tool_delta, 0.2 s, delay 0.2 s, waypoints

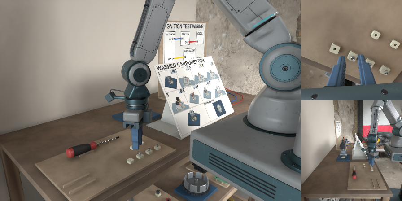R -42 348 674, 0 100 0, 25 0 97, 21. Base. Camera 407, 0 30 96, 100 0 0

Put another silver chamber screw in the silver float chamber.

R498499512500500500500 B500500499
